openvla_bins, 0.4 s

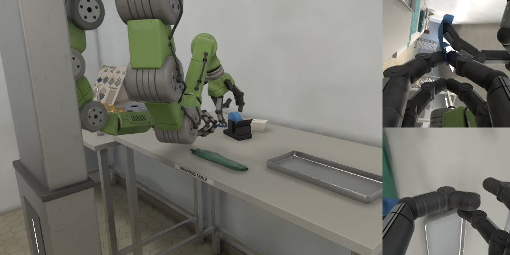R 141 -55 1203, 41 76 51, 68 -62 39, 12, tips 18 21 111, 18 49 147, -18 21 146, -18 -61 146. L 61 -11 1153, 73 6 -68, 3 -100 -5, 0, tips 19 6 148, 18 -7 148, -18 -5 148, -18 7 147. Base. Camera 1321, -4 -96 -27

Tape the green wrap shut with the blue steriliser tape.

129 125 129 128 128 128 25 128 128 127 128 128 128 128 128 128 128 128 128 129 129 130 167 135 106 1 128 128 128 128 128 128 128 128 128 128 128 128 128 128 128
